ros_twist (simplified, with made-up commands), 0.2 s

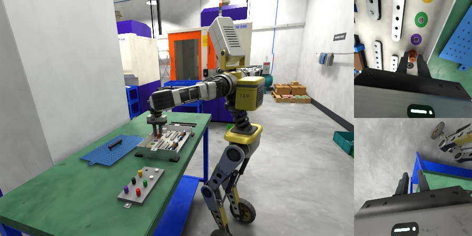R 300 -385 147, 0 0 -100, -68 73 0, 24. L 354 336 41, 1 0 -100, 95 32 1, 23. Base. Camera -376 1051 478, 60 -74 -32, -79 -61 -5

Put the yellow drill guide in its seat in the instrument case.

right_twist: {linear: {x: 0.000, y: 0.000, z: 0.000}, angular: {x: 0.00, y: 0.00, z: 0.00}}
right_gripper: {position: 0.024}
left_twist: {linear: {x: -0.015, y: 0.018, z: 0.105}, angular: {x: 0.00, y: 0.00, z: 0.00}}
left_gripper: {position: 0.023}
cmd_vel: {linear: {x: 0.000, y: 0.000}, angular: {z: 0.00}}
